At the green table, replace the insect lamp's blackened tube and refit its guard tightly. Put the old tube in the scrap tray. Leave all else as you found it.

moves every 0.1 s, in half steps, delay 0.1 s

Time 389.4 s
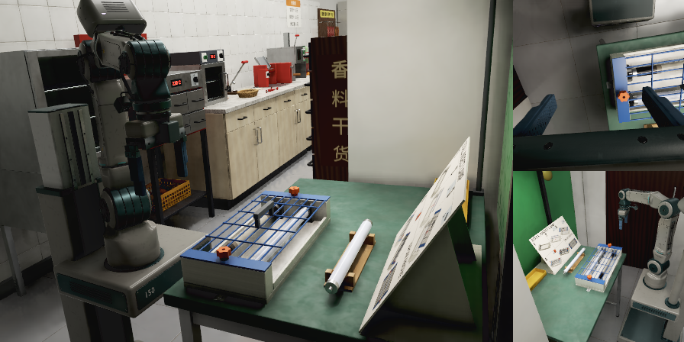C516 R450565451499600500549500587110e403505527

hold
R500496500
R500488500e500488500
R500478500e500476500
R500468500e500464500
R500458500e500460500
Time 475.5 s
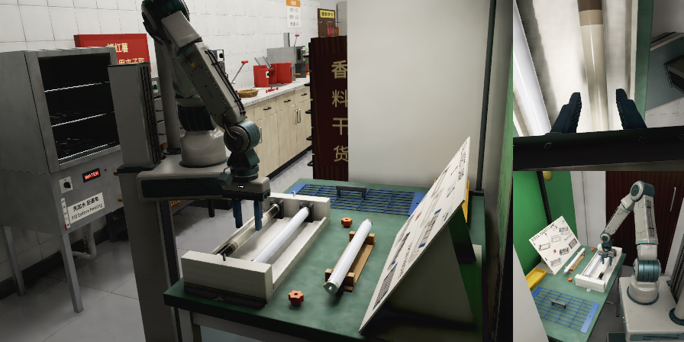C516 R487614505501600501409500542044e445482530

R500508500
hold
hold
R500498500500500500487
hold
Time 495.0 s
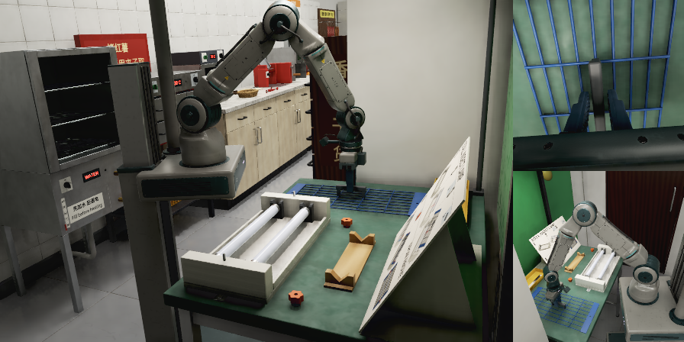C516 R565621581500600500541500591023e517488572

hold
hold
R498500499
R498500499500500500477
hold
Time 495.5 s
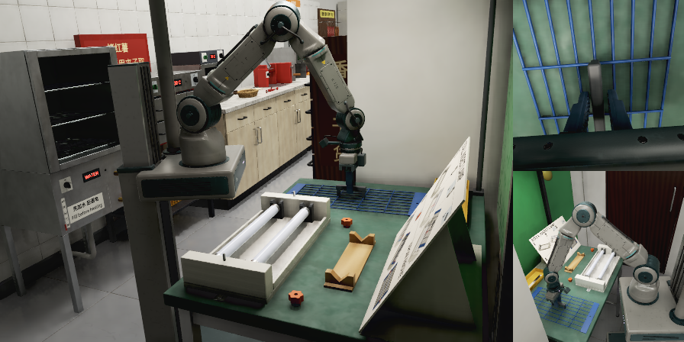C516 R565621581500600500541500591013e517488572

hold
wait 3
R500464500
R500428500
R500396500
R495388496
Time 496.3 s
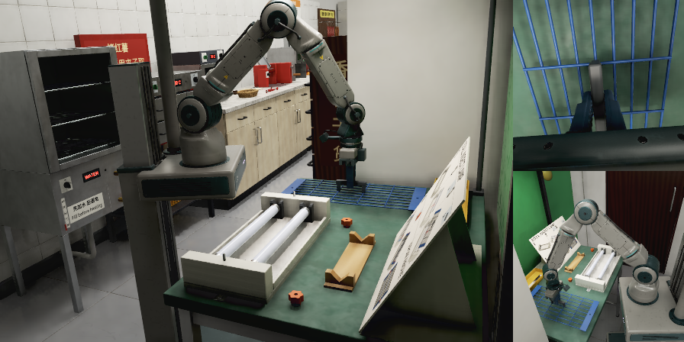C516 R566614581499600501541500591014e513484572

R487398478500492500500
R472420455500482500500e431460478
R461454435500472500500
R455480427498466499500
R452494426500462500500
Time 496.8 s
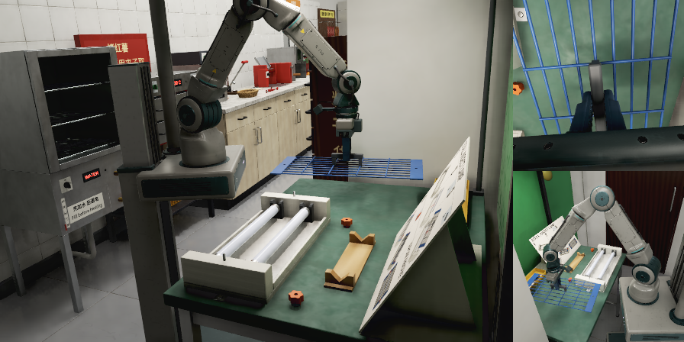C516 R559592571500600501526500597014e494472567

R452496424500462500500
R451496421499462502500
R450498425499464502500
R449496427499464502500
R447496426500464500500e454498465
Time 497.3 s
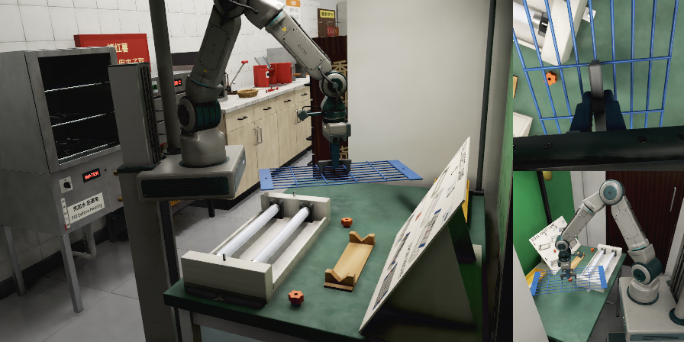C516 R546592551500600501490499599014e483470558

R445494427500462500500e452498464
R444494429500462500500e451498471
R442494433497462501500e454498476
R440496434497464501500e451500477
R437494435499464502500e450500479
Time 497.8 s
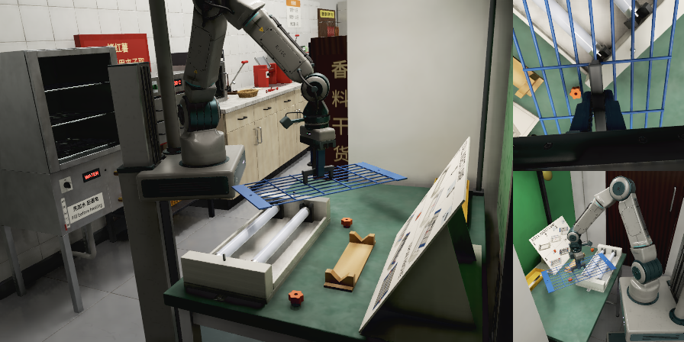C516 R532591532500600500455500589014e470470550

R437494435502464501500e450502481
R436494437500462500500e449502482
R434494438500462500500
R433492440499462502500
R433494440499464502500
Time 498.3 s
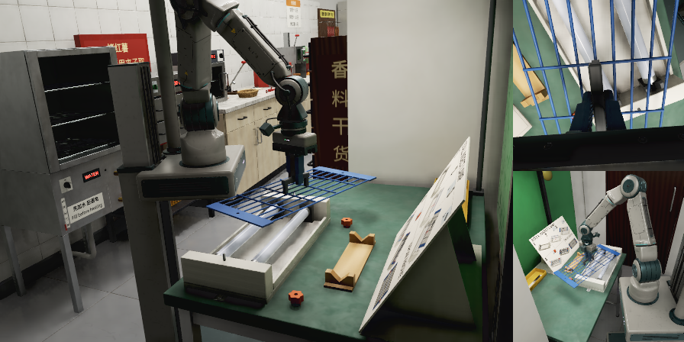C516 R515590516500600501426500567014e456471544

R435496441500462500500
R437498441500464500500
R448502452500476500500
R464510467500490500500
R479520481
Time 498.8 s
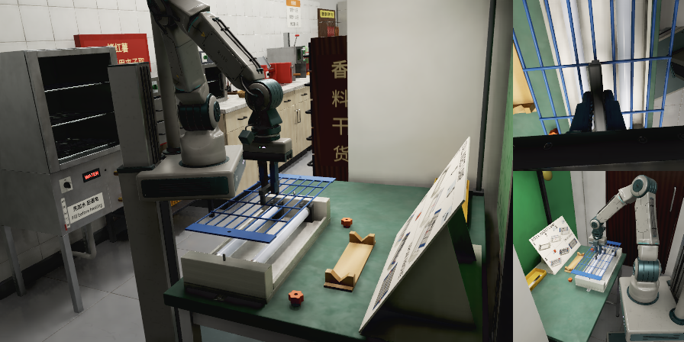C516 R499590501500600500410500543014e445473540

R490526492
R498516499
R499504502
hold
R500498500500498500500
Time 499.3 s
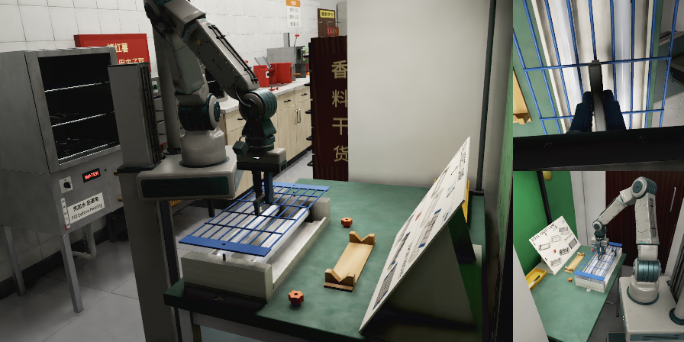C516 R497595500500600500410500543014e446475538

hold
R500496500
R500496500
R498500499
R498506499500502500500
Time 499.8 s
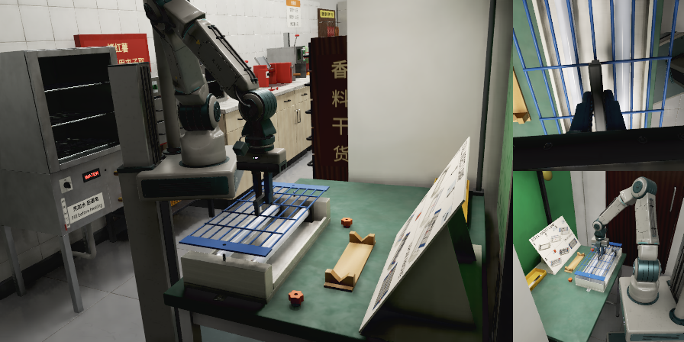C516 R497595499500600500409500542014e446475537

R498510499
R500510500
R499510502
R499508502
hold
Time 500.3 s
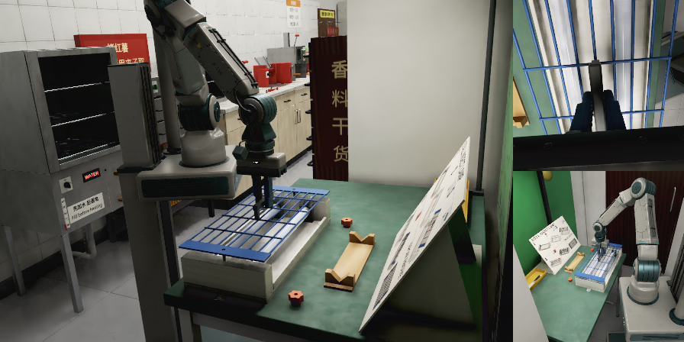C516 R497598499500600501410500543014e446477535

hold
hold
R500498500
R500500500
R500502500
R500506500
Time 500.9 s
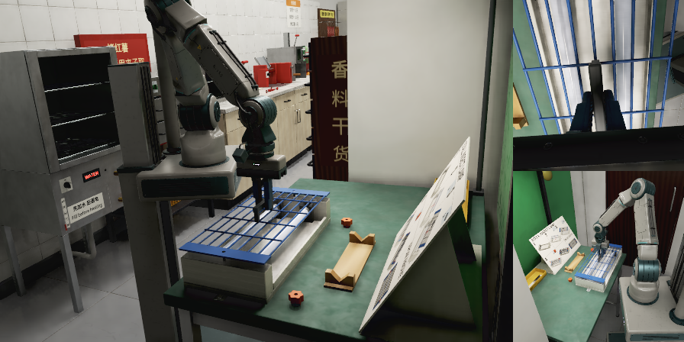C516 R497599499500600501410500543014e447477535

R500508500
R500508500
R500508500
R500508500
R500508500
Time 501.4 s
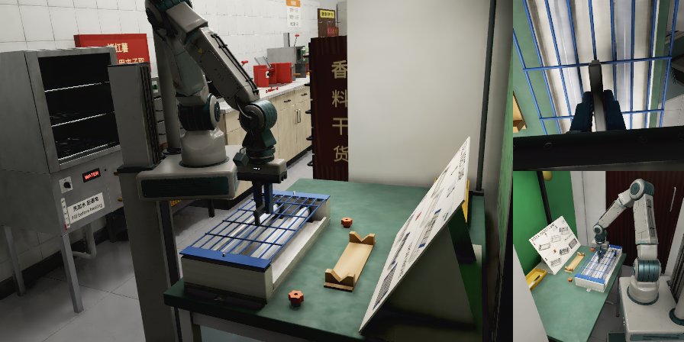C516 R497602499500600501410500543014e447479533

hold
hold
R500500500497500501530
R500498500
hold
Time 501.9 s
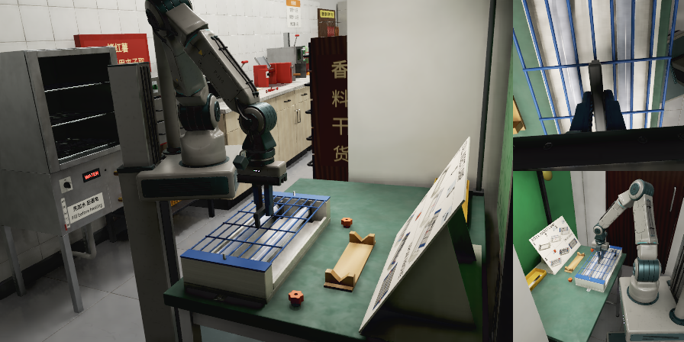C516 R497603499501600500410500543035e448479533

hold
hold
hold
hold
R514464508500504500500e494486517
R532434517500510500503
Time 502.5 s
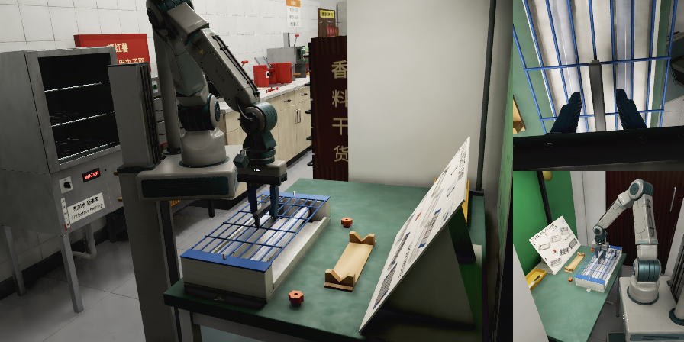C516 R498600500500600500410500544044e447478535

R559442531500518500500
R582472544500524500500
R596492550500526500500
R598496551500526500500
R596498550501526498500
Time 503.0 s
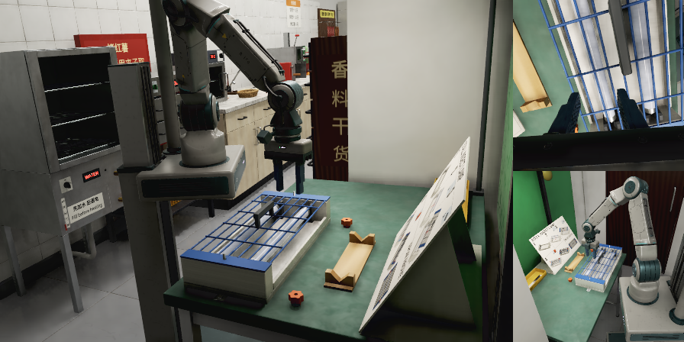C516 R519592511500600500421500561047e460474540

R596500550501526498500
R597502548500526500500
R596508550500526500500
R587528546500526500500
R577552540501526498500
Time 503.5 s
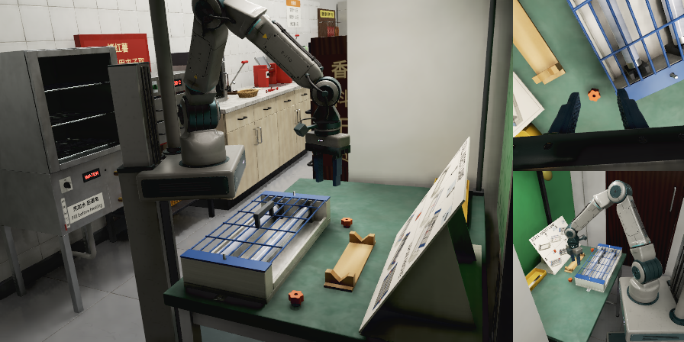C516 R544594523499600500438500578047e479478541

R554578527501526498500e570548484
R533590515498524499500e561550481
R513570505498518499500e542538486
R504538501e521520495
R500512500501504498500
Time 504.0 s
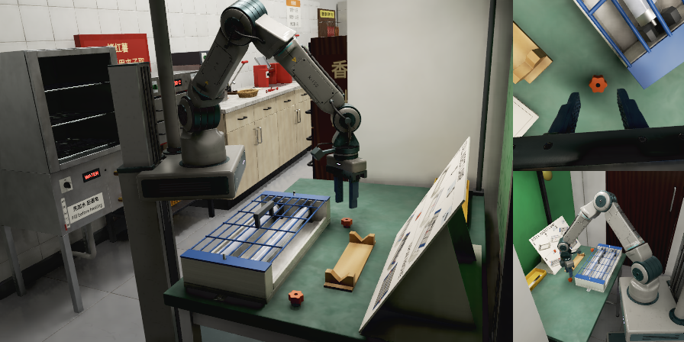C516 R552612527500600500453500588047e493488538

hold
R500500500500500500500
hold
R500502500500496500495
R501518498500478500500
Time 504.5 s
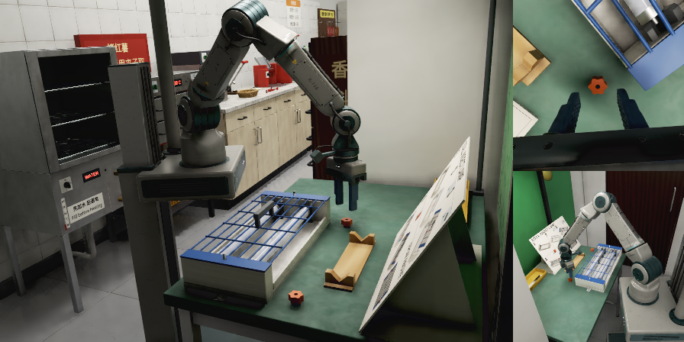C516 R552613528500600500452500588042e493489538

R501536498500462500500
R500544500500470500500
R500542500500486500500
R500534500
R500528500500500500495
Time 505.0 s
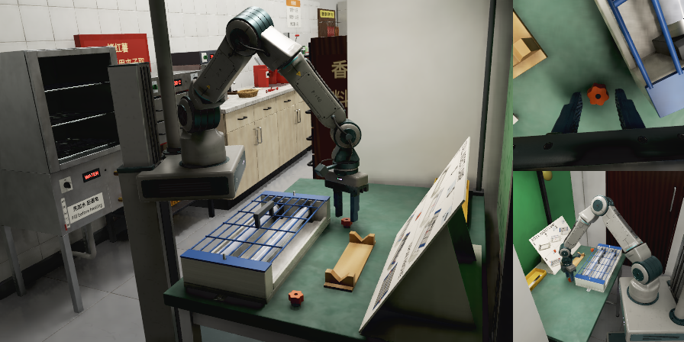C516 R552623527500600500436500577042e496495534

R500516500
R500508500500500500484
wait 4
R500500500500500500490
hold
hold
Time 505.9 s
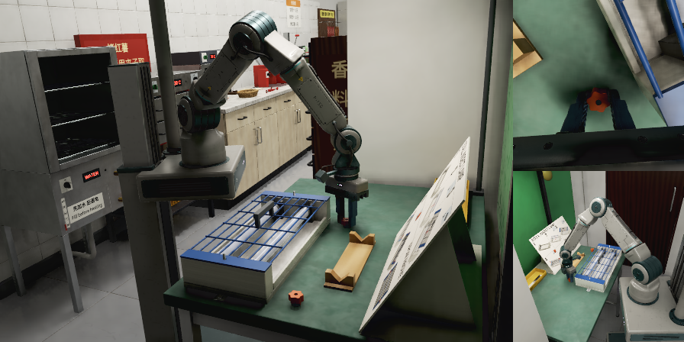C516 R552625527500600501436499577028e497497534

R498464499500472500500
R497424501500442500500
R497400501500420500500
R497400503499408502500
R486404509499402502500e432466493
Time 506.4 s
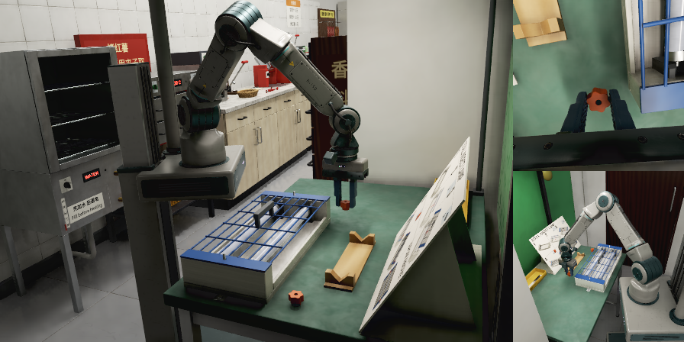C516 R552607528500600500406500534028e486489534

R467410519501400503500
R441434531501400503500
R422460541501400503500
R411480547501400503500e417474504
R407492548504400501500
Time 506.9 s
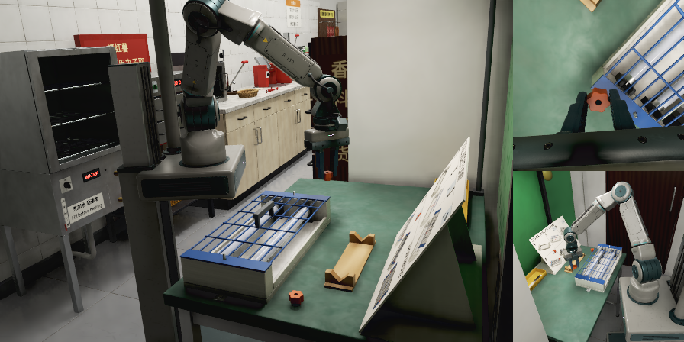C516 R536591536500600499416500446028e465479535

R407502548504402501500
R414508546501406503500
R443514532501432503500
R476518512502462501500
R497514501502484501500
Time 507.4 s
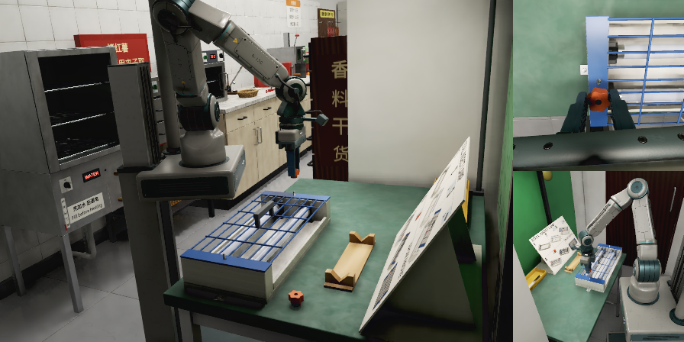C516 R519593545500600500469500405028e452478534

hold
hold
hold
R498526499
R497550501
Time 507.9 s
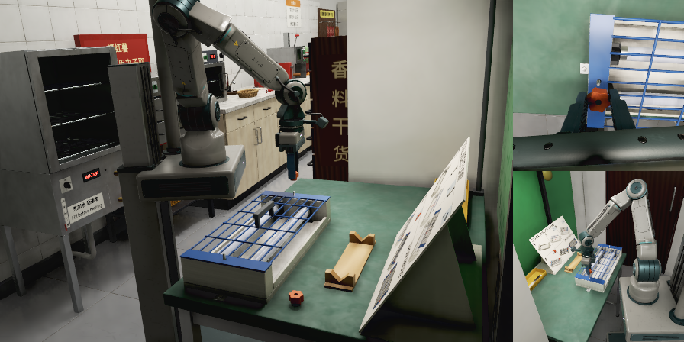C516 R519595545500600500471500404028e453480532

R500546500
R500526500
R498514499
R498512499
hold
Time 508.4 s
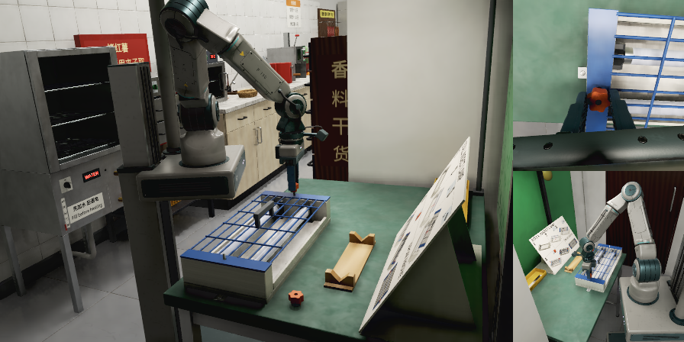C516 R519602545500600500471500404028e457482530

R500510500
hold
hold
R500504500
R497496501e495502496
Re494500498
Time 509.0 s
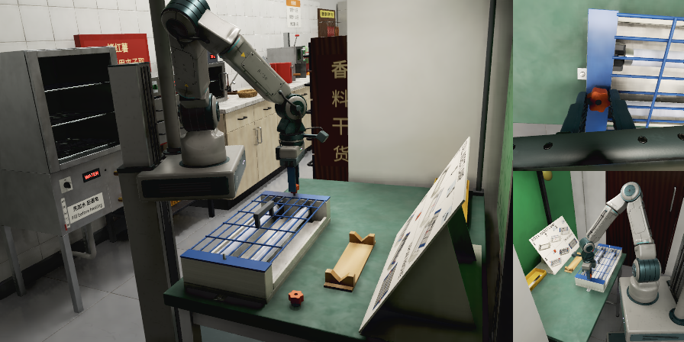C516 R519603545500600500471500404028e457483529

R497500501
R500506500
R503508499
R501510498
R501512498
hold
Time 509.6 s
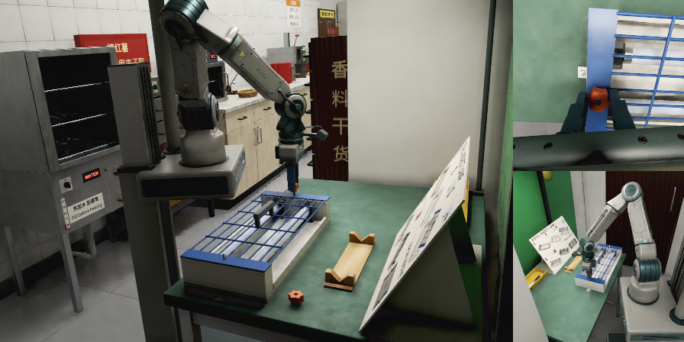C516 R518602545500600500471500404028e457483529

hold
R500506500
R499500502
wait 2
R500500500
hold
